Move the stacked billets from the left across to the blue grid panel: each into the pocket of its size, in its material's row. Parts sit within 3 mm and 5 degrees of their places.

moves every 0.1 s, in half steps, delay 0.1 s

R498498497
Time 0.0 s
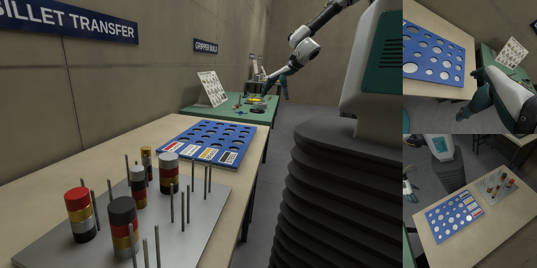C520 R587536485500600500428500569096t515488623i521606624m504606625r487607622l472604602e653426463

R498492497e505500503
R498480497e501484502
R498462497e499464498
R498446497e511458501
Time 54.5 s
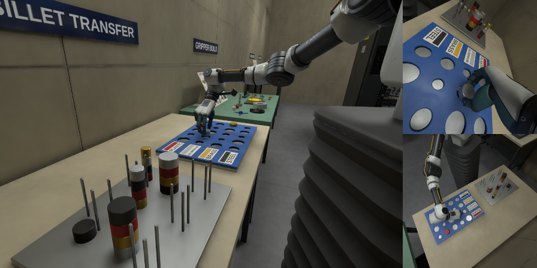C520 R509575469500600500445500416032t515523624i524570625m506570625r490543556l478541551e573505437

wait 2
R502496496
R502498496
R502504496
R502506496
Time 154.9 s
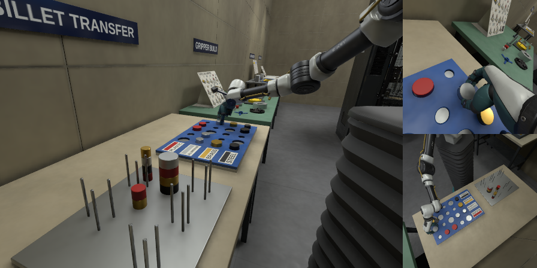C520 R530579521481598499496500600038t515519624i524572625m506572625r490542556l478541551e593512436

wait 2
Rt502525494i498486497
Rt501512498i499493499m500494499
R502492496t500499500i500501500m500501500
Rt500498500i500502500m500503500
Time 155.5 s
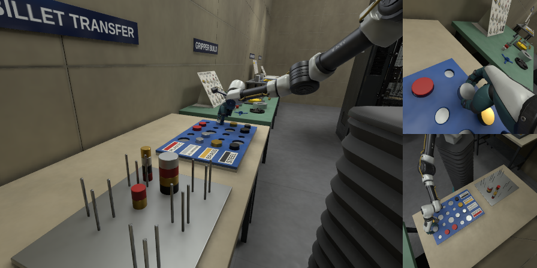C520 R530579521481598499496500600040t515518624i524573626m506572626r490542556l478541551e593512435

Rt500496500i500504500m500504500
R503492495t500490500i500511500m500512500r500499502l500499502
R503488495t500486500i500515500m500514500r500499504l500499503
R502474493t500491500i500511500r501497505l501497504
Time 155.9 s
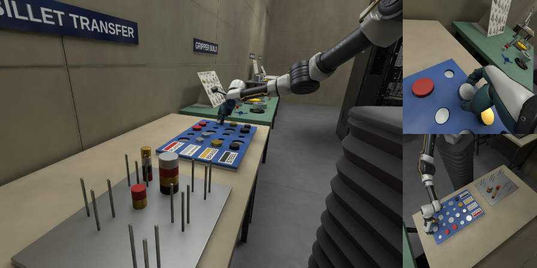C520 R530578520481598499496500600060t515509624i524583626m506583626r490542558l478541553e594512436

R497456490500498500500r500499506l501499505
R484446470500490500500
R469448445500480497500r500501503l500500503
R455460418500472497500r500500502
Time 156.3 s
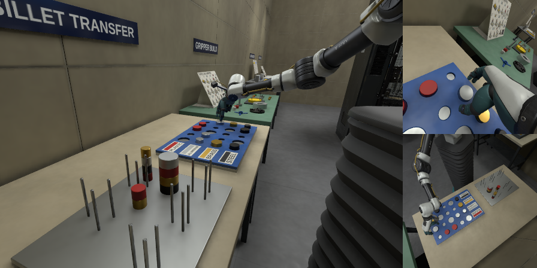C520 R527570516482598499490500600069t515505624i524588626m506588625r490541564l479539558e602506441

R447470404499466496500r500500502l500500502
R443478397499462496500
R445480398500462497500t500501500
R447480399500462497500
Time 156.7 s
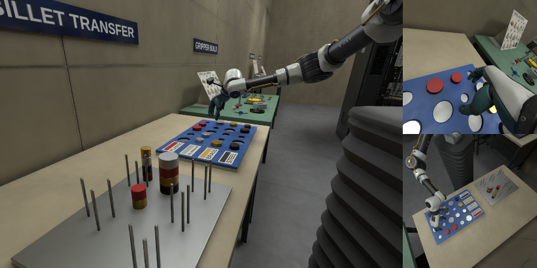C520 R516566497485599495467500594069t515505624i524588626m506588625r490541566l478539559e606503443

R449482397500462497500
R449482395502462496500
R451482393502462496500
R452482392502462496500
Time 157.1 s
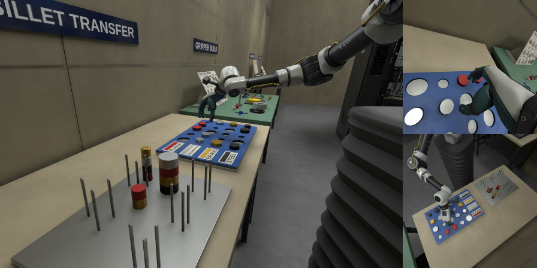C520 R506562477489599493444499583068t515505624i524588626m506588625r490541566l478539560e605507440

R457482391500462497500
R460482392500462497500
R462482392503462498500
R463482389503462498500
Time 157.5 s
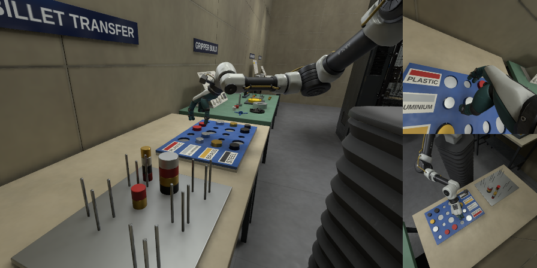C520 R499560458493599492427500568068t515505624i524588626m506588625r490541566l478539560e602514436

R464484388503462498500
R464482388503462498500
R468484390502462499500
R473482389502462499500
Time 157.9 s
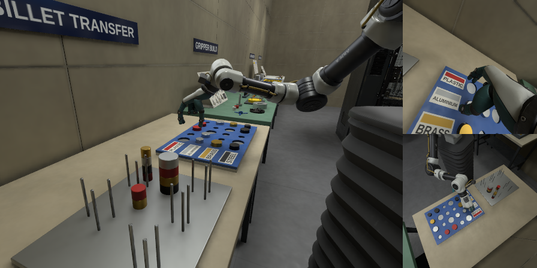C520 R491557434497600493410500544068t515505624i524588626m506588625r490541566l478539560e593527422

R476484386503462498500
R476482383504462499500
R477482385504462499500
R482482387503464500500
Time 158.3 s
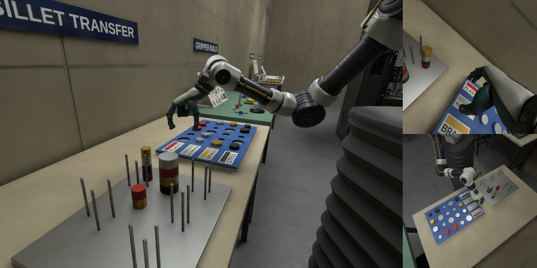C520 R486554412499600495402500519068t515505624i524588626m506588625r490541566l478539560e584536405

R483482386503464500500
R487482385503464500500
R489482383504462499500
R492486384504462499500
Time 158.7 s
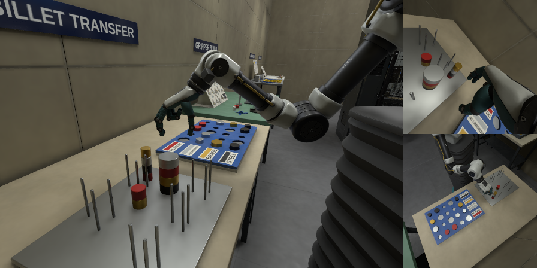C520 R483551389500600498400500494068t515505624i524588626m506588625r490541566l478539560e576540385

R493492388503464500500
R495504404503470500500
R498512427501478502500
R500516459501488502500
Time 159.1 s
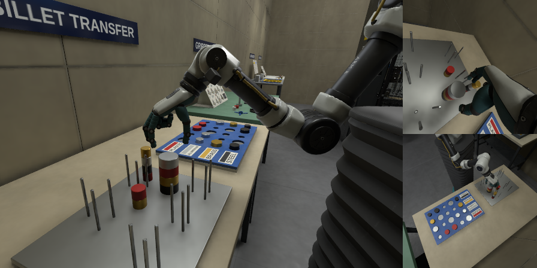C520 R481551370500600500404500473068t515505624i524588626m506588625r490541566l478539560e572540368

R503516485
R503510498
R503504500
R502500499500500500500
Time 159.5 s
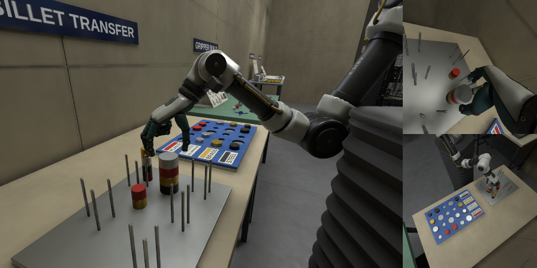C520 R481554369500600500404500471068t515505624i524588626m506588625r490541566l478539560e573541366

hold
hold
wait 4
R501498502
hold
